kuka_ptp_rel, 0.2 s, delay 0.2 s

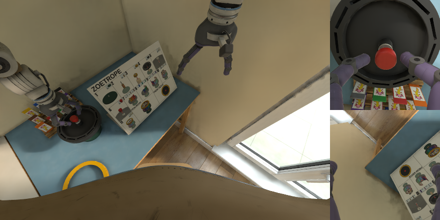R joints 123 8 -103 88 -84 32 77, 392 -118 1104, 0 0 -100, 0 100 0, 126, tips 0 -74 146, 0 74 147. L joints 92 60 -108 106 -74 -4 110, 343 402 883, 0 0 -100, -91 42 0, 41, tips 0 29 146, 0 -28 146. Torso joints 538. Base. Camera 86 2 1391, 50 0 -86, 0 -100 0

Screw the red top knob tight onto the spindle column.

R: PTP_REL {A1 0.50, A2 -0.09, A3 0.05, A4 -0.33, A5 -0.32, A6 0.49, A7 -0.34}
L: PTP_REL {A1 0.84, A2 0.53, A3 -0.23, A4 1.14, A5 -0.18, A6 -0.06, A7 23.60}
L: GRIP(32.4)
L: SET_thumb({thumb_x 0.0, thumb_y -1.0, thumb_z 0.0})
L: SET_index({index_x 0.0, index_y 2.0, index_z 0.0})
SET_torso({t1 -3.6})
